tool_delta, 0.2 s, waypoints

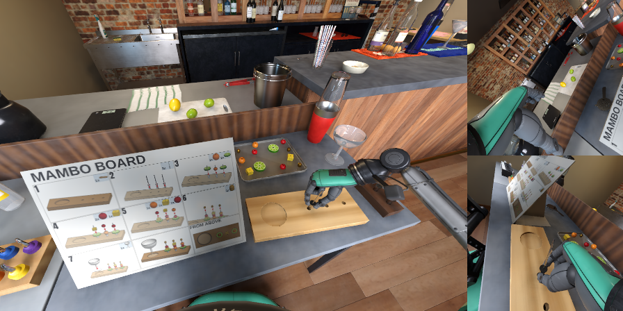R 241 459 260, -17 97 -20, -90 -7 42, 0, tips 16 38 124, 16 60 125, 7 45 63, -10 43 56, -22 42 51. L -422 58 217, -10 93 35, -28 31 -91, 96, tips 15 12 123, 21 -106 124, 4 -106 125, -13 -107 122, -28 -104 102. Base. Head 0 42. Camera 512, 0 70 71, 100 0 0

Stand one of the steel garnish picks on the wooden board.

R502500503500500500500t500508498i501490497r500500500l500500500 L500500500 B500500500 E499499
